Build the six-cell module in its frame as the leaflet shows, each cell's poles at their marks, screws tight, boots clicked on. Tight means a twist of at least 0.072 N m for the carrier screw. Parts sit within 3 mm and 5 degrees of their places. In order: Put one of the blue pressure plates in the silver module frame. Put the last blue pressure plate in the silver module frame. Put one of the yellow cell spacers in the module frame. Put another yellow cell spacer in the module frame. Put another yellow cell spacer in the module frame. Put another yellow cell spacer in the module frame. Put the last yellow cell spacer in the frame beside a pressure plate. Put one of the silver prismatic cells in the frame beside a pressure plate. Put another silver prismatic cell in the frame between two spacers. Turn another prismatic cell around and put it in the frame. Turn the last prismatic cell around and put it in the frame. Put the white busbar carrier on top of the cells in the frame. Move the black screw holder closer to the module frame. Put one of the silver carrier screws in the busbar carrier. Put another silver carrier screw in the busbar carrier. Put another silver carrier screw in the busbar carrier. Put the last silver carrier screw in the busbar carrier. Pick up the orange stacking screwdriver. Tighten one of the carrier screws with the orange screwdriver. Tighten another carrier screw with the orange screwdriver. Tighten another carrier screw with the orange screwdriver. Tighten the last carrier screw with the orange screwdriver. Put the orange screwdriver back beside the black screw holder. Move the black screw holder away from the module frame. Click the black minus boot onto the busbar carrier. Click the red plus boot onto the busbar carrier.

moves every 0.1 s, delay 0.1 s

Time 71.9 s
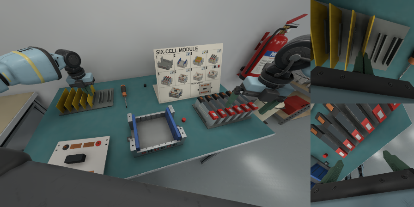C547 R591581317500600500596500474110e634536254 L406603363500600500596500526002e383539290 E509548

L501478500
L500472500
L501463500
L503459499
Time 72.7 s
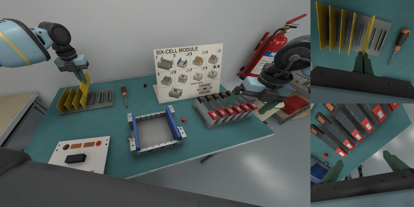C547 R591582317500600500596500474110e634536254 L411580361500600500597500526002e383530289 E509548

Re500500501 L551501474e503496502
L555500473e508495506
L556499473500500499500e511495508
L556498473e516492511
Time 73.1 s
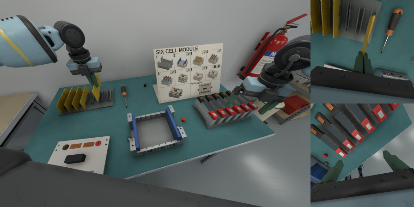C547 R591581317500600500596500474110e634535254 L436578349499600500597501526002e386526291 E509548

L555501472e519494513
L556500473e522493514
L556500473e526492515
L556500473e530493516
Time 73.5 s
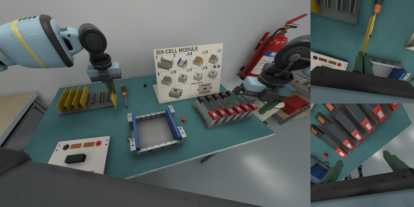C547 R591581317500600500596500474110e634535254 L458578338500600501597500526002e393524295 E509548

L555500473e534493516
L555499473e539491515
L556499472e542492514
Re500503500 L556500473e545494512
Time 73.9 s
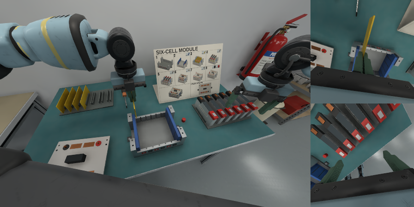C547 R591581317500600500596500474110e634535254 L482578326500600500597500526002e409520302 E509548

L554500474e546493509
L551501475
L542505479
L531513484
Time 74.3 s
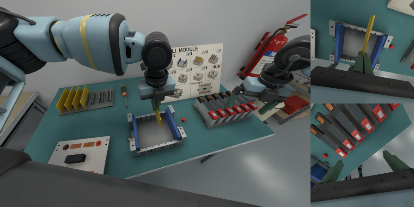C547 R591581317500600500596500474110e634536254 L506578314500600500597500526002e429517307 E509548

L518523491
L508530496
L502526499
L500517500e501505502
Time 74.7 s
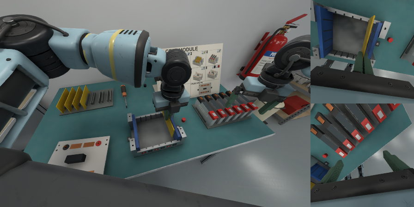C547 R591581317500600500596500474110e634536254 L516588310500600500597500526002e439522309 E509548

L500509500
hold
hold
hold
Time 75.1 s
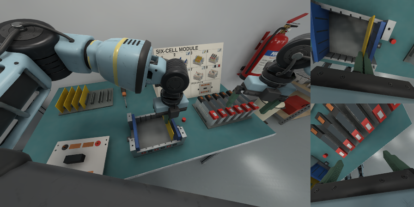C547 R591580317500600500596500474110e634535254 L516592309500600500597500526002e439523309 E509548

L500502499
L500504498
L500504499
L500504499
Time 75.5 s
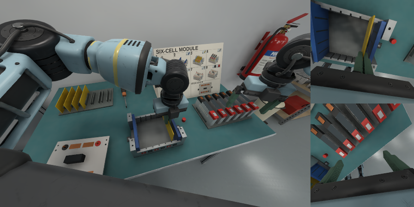C547 R591580317500600500596500474110e634536254 L516592309500600500597500526002e440523309 E509548

L500506500
L500507500
L500507500
L499506500
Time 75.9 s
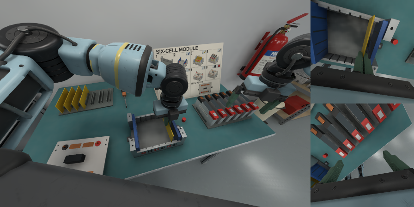C547 R591580317500600500596500474110e634536254 L516595309500600500597500526002e440525309 E509548

L500503500
L500501500
hold
hold
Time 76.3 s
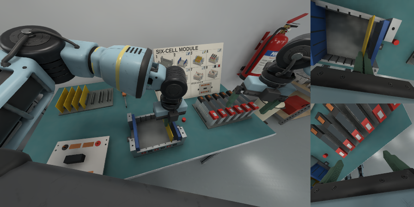C547 R591580317500600500596500474110e634536254 L516597309500600500597500526002e440525310 E509548

L500503500
L500507499499501500500
L500512499
L499516500500500500500
L499514500
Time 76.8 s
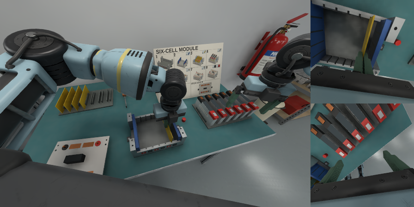C547 R591580317500600500596500474110e634536254 L516600309500600499597500525002e440527310 E509548

L500510500500500500513
L500506500
hold
hold
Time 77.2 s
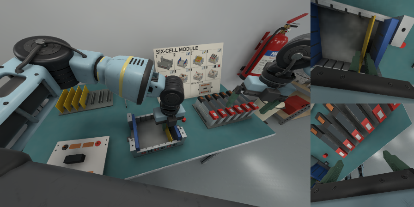C547 R591580317500600500596500474110e634536254 L516604309500600499597500526015e441530310 E509548

L500499500
L500494500
L500486500
L499475500e497484497
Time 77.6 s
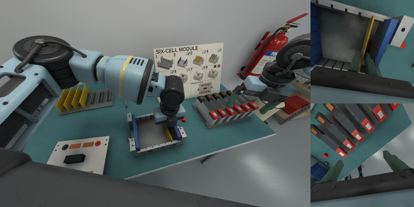C547 R591580317500600500596500474110e634536254 L516603309500600499597500526015e440530310 E509548

L497467501e494480496
L490470505e488482496
L480479509
L467488515
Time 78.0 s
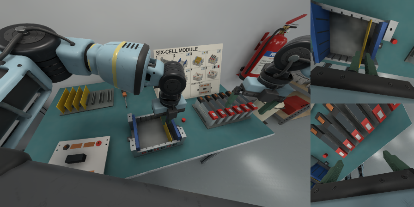C547 R591582317500600500596500474110e634536254 L514593310500600499597500526015e437524310 E509548

L456497519
L449500522
L446500523500500500521e452503490
L445500524e453502486
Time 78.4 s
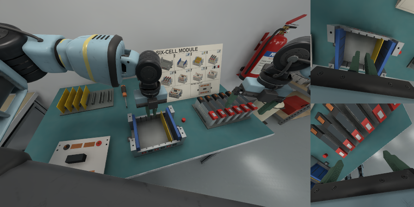C547 R591582317500600500596500474110e634536254 L496590318501600499597499526015e420524307 E509548

L445500524e456504484
L444500525e459505482
L445501524e463506481
L445500524
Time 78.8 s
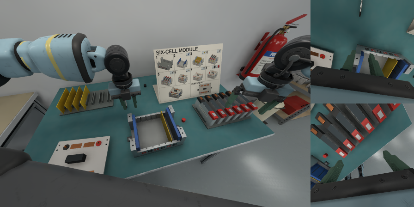C547 R591582317500600500596500474110e634536254 L471589329501600500597499526036e400526300 E509548

L445500524
L445500525
L444500525e478504484
L445500524e483503485
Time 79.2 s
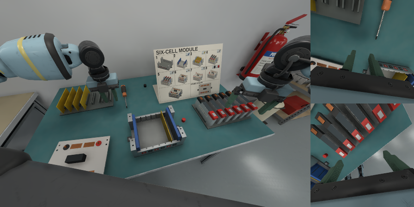C547 R591582317500600500596500474110e634536254 L447589339501600499597499526036e386529291 E509548

L446500524e486504488
L445500524e489504490
L445499524501500501500
L447500523
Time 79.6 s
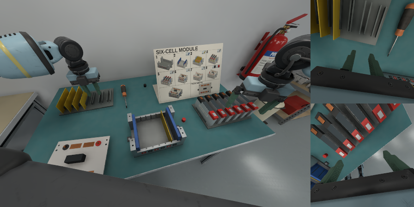C547 R591581317500600500596500474110e634536254 L422589350501600499597499526036e379530285 E509548

L453501521
L463502517
L474504512
L486508507
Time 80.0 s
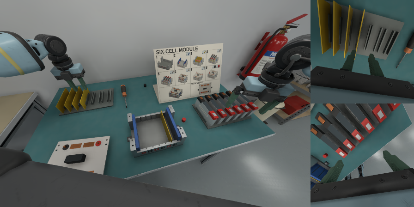C547 R591581317500600500596500474110e634536254 L401589358501600500597499526036e378533284 E509548

L495511503
L500507501
hold
L500500500
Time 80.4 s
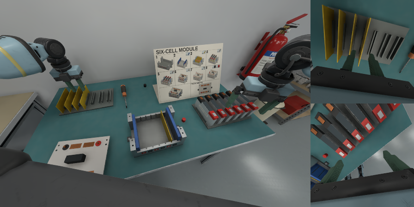C547 R591581317500600500596500474110e634536254 L398592360501600500597500526036e379534285 E509548

hold
L500501500
L500507500e501498501
L500514500
L499520500500500501500
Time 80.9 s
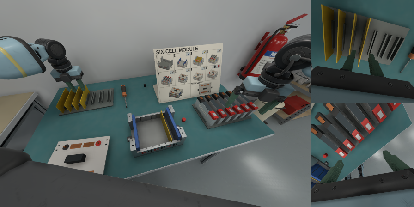C547 R591581317500600500596500474110e634536254 L398594360500600500597500526036e379534285 E509548

L499524499
L499521500500499500500
L499516500500499500464
L500509500
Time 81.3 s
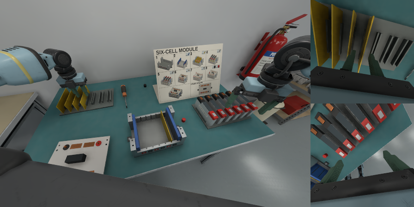C547 R591582317500600500596500474110e634536254 L397603360500600500597500526036e379538286 E509548

hold
L500500500
L500499500
L500495500
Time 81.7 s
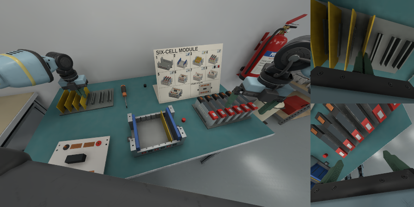C547 R591582317500600500596500474110e634536254 L397606361499600500596501526002e379539286 E509548

L500490500
L500486500
L500483500
L500476501
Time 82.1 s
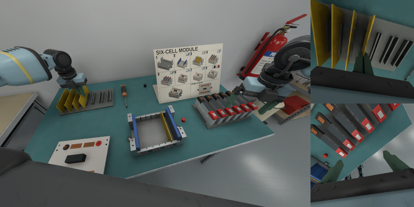C547 R591582317500600500596500474110e634536254 L397602360499600500596501526002e379538286 E509548

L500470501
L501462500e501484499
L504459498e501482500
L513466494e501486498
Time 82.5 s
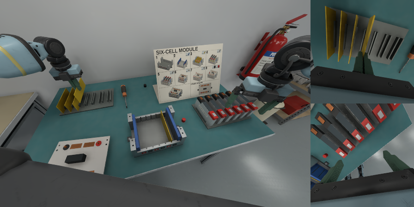C547 R591582317500600500596500474110e634536254 L397589360500600500596500526002e379533285 E509548

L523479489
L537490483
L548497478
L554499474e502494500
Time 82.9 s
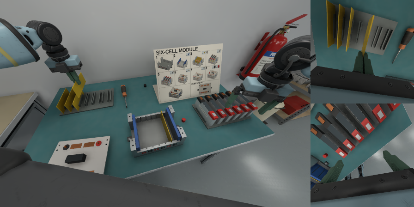C547 R591582317500600500596500474110e634536254 L407579356499600500596501526002e379529284 E509548

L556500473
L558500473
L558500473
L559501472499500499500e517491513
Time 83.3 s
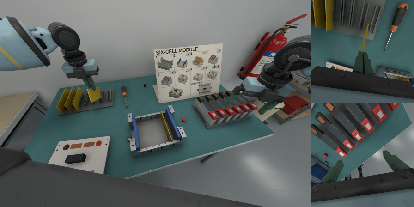C547 R591582317500600500596500474110e634536254 L431578345499600500596501526002e381527286 E509548

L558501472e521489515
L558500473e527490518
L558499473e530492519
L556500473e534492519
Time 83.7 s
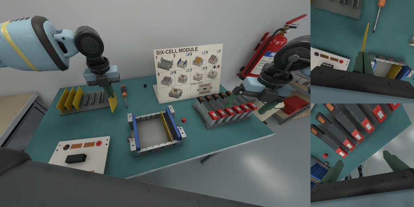C547 R591582317500600500596500474110e634536254 L457579332499600500596501526002e391522293 E509548

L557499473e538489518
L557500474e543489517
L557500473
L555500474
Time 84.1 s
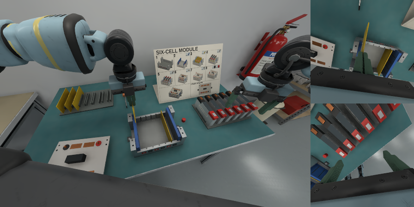C547 R591581317500600500596500474110e634536254 L483578320499600500596501526002e408518302 E509548

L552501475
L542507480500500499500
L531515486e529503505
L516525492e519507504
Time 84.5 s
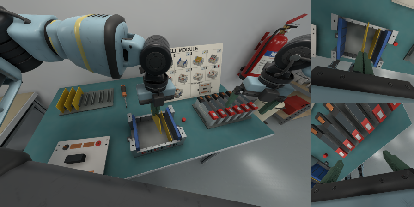C547 R591581317500600500596500474110e634536254 L505580310499600500596501526002e428516307 E509548

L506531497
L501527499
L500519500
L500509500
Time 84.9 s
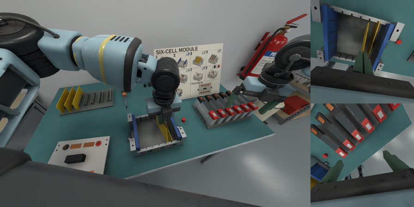C547 R591581317500600500596500474110e634536254 L510591307500600499596500526002e434521308 E509548

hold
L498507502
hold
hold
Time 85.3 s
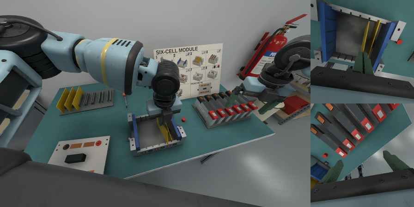C547 R591581317500600500596500474110e634536254 L510592307500600501596500526002e434521309 E509548

L499506499501500500500
L500506497504500501500
L501506495507500502500
L502506493508500503500
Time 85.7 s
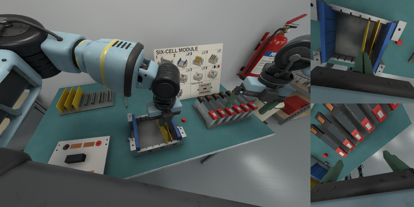C547 R591581317500600500596500474110e634536254 L510593306499600506596500527002e436520309 E509548

L502504493507500502500
L502502495505500501510
L501501497503500501508
hold
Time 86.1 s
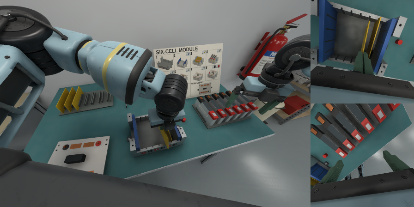C547 R591581317500600500596500474110e634536254 L511595304496599515596500527003e440518308 E509548

hold
hold
L500500500497500499500
L500502500494500498500
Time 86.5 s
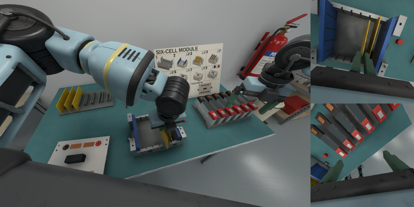C547 R591581317500600500596500474110e634536254 L511595303495599516596500527010e441518308 E509548

L500504500490500497500
L500505500486500496500
L500505500483500495500e485519504
L500505499481500495500e487519503
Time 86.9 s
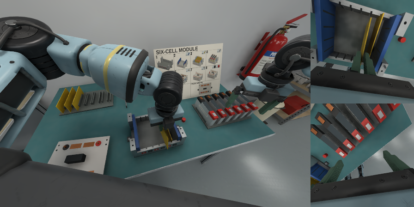C547 R591581317500600500596500474110e634536254 L511596303500600502596500527010e436523309 E509548

L500505499482500495500e489521503
L500505499484500496500
L500504499488500497500
L501500500493500498490
